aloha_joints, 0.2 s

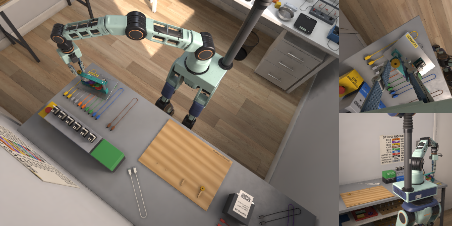R joints 50 64 -9 45 8 72 -131, 442 -542 149, 0 0 -100, -97 26 0, 31. Torso joints 405. Base. Camera 781 187 1173, -39 -14 -91, -56 82 11
[0.864, 1.119, -0.151, 0.780, 0.142, 1.251, -2.286, 0.23, 0.405, 0.000, 0.000, 0.000]

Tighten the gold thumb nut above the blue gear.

[0.900, 1.115, -0.056, 0.782, 0.052, 1.247, -2.758, 0.23, 0.405, 0.000, 0.000, 0.000]
